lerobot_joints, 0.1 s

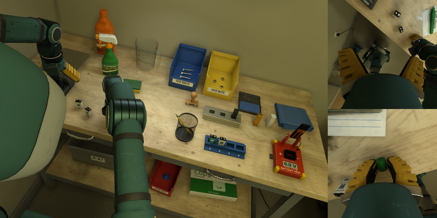R joints -28 80 -10 52 -9 57 48, 649 115 13, 0 0 -100, -31 -95 0, 24. L joints 0 27 -8 91 -19 61 33, 569 287 236, 0 0 -100, 50 -87 0, 87. Torso joints 181. Camera -26 -190 851, 69 10 -71, 25 -96 11
{"right_j1.pos": -27.8, "right_j2.pos": 79.7, "right_j3.pos": -10.4, "right_j4.pos": 52.2, "right_j5.pos": -9.1, "right_j6.pos": 57.2, "right_j7.pos": 48.5, "right_grip.pos": 27, "left_j1.pos": -0.2, "left_j2.pos": 26.9, "left_j3.pos": -7.5, "left_j4.pos": 91.4, "left_j5.pos": -19.2, "left_j6.pos": 61.0, "left_j7.pos": 32.8, "left_grip.pos": 100, "t1.pos": 180.5}

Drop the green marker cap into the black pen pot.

{"right_j1.pos": -27.7, "right_j2.pos": 79.7, "right_j3.pos": -10.4, "right_j4.pos": 52.2, "right_j5.pos": -9.1, "right_j6.pos": 57.2, "right_j7.pos": 48.5, "right_grip.pos": 15, "left_j1.pos": -0.2, "left_j2.pos": 26.9, "left_j3.pos": -7.5, "left_j4.pos": 91.4, "left_j5.pos": -19.2, "left_j6.pos": 61.0, "left_j7.pos": 32.8, "left_grip.pos": 100, "t1.pos": 180.5}
